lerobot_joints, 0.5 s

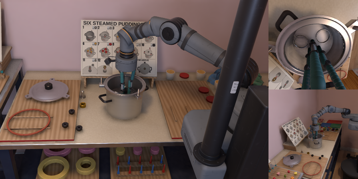R joints 5 -52 67 52 -20 72 90, 556 351 104, 0 0 -100, -89 -45 0, 26. Torso joints 806. Base. Camera -600 474 864, 83 -12 -54, -10 -99 7
{"j1.pos": 4.8, "j2.pos": -51.8, "j3.pos": 67.3, "j4.pos": 51.8, "j5.pos": -20.1, "j6.pos": 72.0, "j7.pos": 90.2, "grip.pos": 20, "t1.pos": 806.0, "forward.pos": 0.0, "left.pos": 0.0, "turn_left.pos": 0.0}

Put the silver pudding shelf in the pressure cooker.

{"j1.pos": 4.9, "j2.pos": -52.0, "j3.pos": 67.4, "j4.pos": 51.9, "j5.pos": -20.0, "j6.pos": 71.7, "j7.pos": 90.3, "grip.pos": 28, "t1.pos": 806.0, "forward.pos": 0.0, "left.pos": 0.1, "turn_left.pos": 0.0}
